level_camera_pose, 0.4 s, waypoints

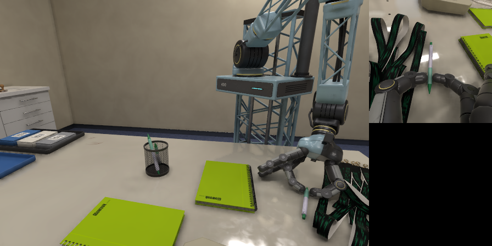R 332 352 467, -47 69 -54, -83 -13 55, 9, tips 0 -18 157, 30 124 157, 0 14 160, -30 124 157. Camera 361, 0 30 96, 100 2 0
R583588367453569446417487555009t500500500i500500500m500500500r500500500

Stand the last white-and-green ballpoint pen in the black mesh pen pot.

R583589367452569446418485555000t500505500m500495500r500500501
